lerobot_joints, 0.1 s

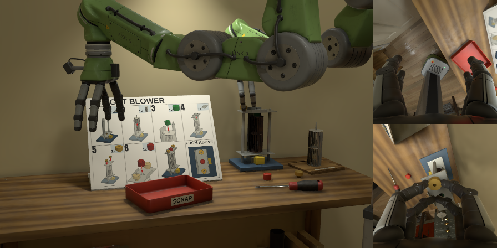R joints 18 29 45 34 113 147 152, 580 -395 1079, -12 -9 -99, 62 -79 0, 20, tips 18 -18 147, 18 18 147, -18 7 143, -18 -5 143. L joints 11 -8 89 34 116 153 -138, 516 280 1113, 0 0 -100, 45 -89 0, 126, tips 18 74 147, 18 -74 147, -18 -74 147, -18 74 147. Torso joints 844. Base. Camera -372 916 1298, 68 -71 -18, -72 -69 0
{"right_j1.pos": 18.2, "right_j2.pos": 28.8, "right_j3.pos": 45.1, "right_j4.pos": 33.8, "right_j5.pos": 113.0, "right_j6.pos": 146.7, "right_j7.pos": 152.0, "right_grip.pos": 16, "right_thumb_x.pos": 18.4, "right_thumb_y.pos": -18.1, "right_thumb_z.pos": 146.8, "right_index_x.pos": 18.4, "right_index_y.pos": 18.3, "right_index_z.pos": 146.8, "right_middle_x.pos": -18.4, "right_middle_y.pos": 6.6, "right_middle_z.pos": 143.4, "right_ring_x.pos": -18.4, "right_ring_y.pos": -4.7, "right_ring_z.pos": 143.0, "left_j1.pos": 10.9, "left_j2.pos": -8.0, "left_j3.pos": 88.5, "left_j4.pos": 34.1, "left_j5.pos": 116.2, "left_j6.pos": 152.5, "left_j7.pos": -138.3, "left_grip.pos": 100, "left_thumb_x.pos": 18.4, "left_thumb_y.pos": 74.0, "left_thumb_z.pos": 146.6, "left_index_x.pos": 18.4, "left_index_y.pos": -74.1, "left_index_z.pos": 146.5, "left_middle_x.pos": -18.4, "left_middle_y.pos": -74.1, "left_middle_z.pos": 146.5, "left_ring_x.pos": -18.4, "left_ring_y.pos": 74.1, "left_ring_z.pos": 146.5, "t1.pos": 844.3, "forward.pos": 0.0, "left.pos": 0.0, "turn_left.pos": 0.0}

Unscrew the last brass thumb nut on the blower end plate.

{"right_j1.pos": 18.0, "right_j2.pos": 26.3, "right_j3.pos": 48.0, "right_j4.pos": 33.8, "right_j5.pos": 115.4, "right_j6.pos": 142.3, "right_j7.pos": 137.2, "right_grip.pos": 4, "right_thumb_x.pos": 18.3, "right_thumb_y.pos": 10.5, "right_thumb_z.pos": 132.0, "right_index_x.pos": 18.4, "right_index_y.pos": -20.7, "right_index_z.pos": 123.8, "right_middle_x.pos": -18.4, "right_middle_y.pos": -20.0, "right_middle_z.pos": 125.7, "right_ring_x.pos": -18.4, "right_ring_y.pos": 21.7, "right_ring_z.pos": 125.3, "left_j1.pos": 10.9, "left_j2.pos": -8.1, "left_j3.pos": 88.6, "left_j4.pos": 34.1, "left_j5.pos": 116.2, "left_j6.pos": 152.6, "left_j7.pos": -138.3, "left_grip.pos": 100, "left_thumb_x.pos": 18.4, "left_thumb_y.pos": 74.0, "left_thumb_z.pos": 146.6, "left_index_x.pos": 18.4, "left_index_y.pos": -74.1, "left_index_z.pos": 146.5, "left_middle_x.pos": -18.4, "left_middle_y.pos": -74.1, "left_middle_z.pos": 146.5, "left_ring_x.pos": -18.4, "left_ring_y.pos": 74.1, "left_ring_z.pos": 146.5, "t1.pos": 844.3, "forward.pos": 0.1, "left.pos": 0.0, "turn_left.pos": 0.0}
